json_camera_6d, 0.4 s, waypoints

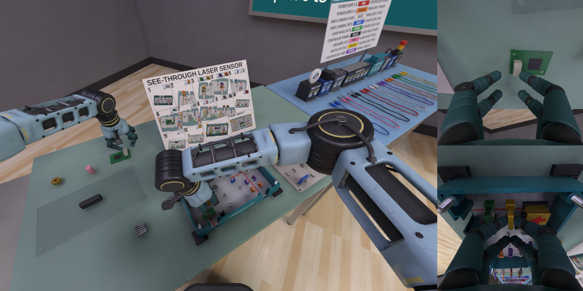R -33 161 528, 28 50 82, -50 -65 57, 6, tips 19 -10 132, 19 12 132, -19 7 131, -19 -7 130. L -378 -12 694, -10 53 84, -87 36 -33, 28, tips 18 22 131, 19 -22 131, -19 -21 131, -19 22 131. Base. Head 0 47. Camera 547, 0 -68 -73
{"right": {"position": [-0.033, 0.161, 0.528], "rotation": [-0.819, 0.569, -0.070, -0.502, -0.653, 0.567], "gripper": 0.006, "thumb": [0.019, -0.010, 0.132], "index": [0.019, 0.012, 0.132], "middle": [-0.019, 0.007, 0.131], "ring": [-0.019, -0.007, 0.130]}, "left": {"position": [-0.378, -0.012, 0.694], "rotation": [0.478, 0.766, -0.430, -0.872, 0.359, -0.332], "gripper": 0.028, "thumb": [0.018, 0.022, 0.131], "index": [0.019, -0.022, 0.131], "middle": [-0.019, -0.021, 0.131], "ring": [-0.019, 0.022, 0.131]}, "base": [0.000, 0.000, 0.000], "head": [0.001, 0.820]}

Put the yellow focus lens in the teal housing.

{"right": {"position": [-0.026, 0.141, 0.509], "rotation": [-0.819, 0.569, -0.070, -0.502, -0.653, 0.567], "gripper": 0.020, "thumb": [0.019, -0.019, 0.131], "index": [0.019, 0.018, 0.132], "middle": [-0.019, 0.018, 0.131], "ring": [-0.019, -0.018, 0.131]}, "left": {"position": [-0.378, -0.012, 0.694], "rotation": [0.478, 0.766, -0.430, -0.872, 0.359, -0.332], "gripper": 0.028, "thumb": [0.018, 0.022, 0.132], "index": [0.019, -0.022, 0.131], "middle": [-0.019, -0.022, 0.131], "ring": [-0.019, 0.022, 0.131]}, "base": [0.000, 0.000, 0.000], "head": [0.002, 0.820]}
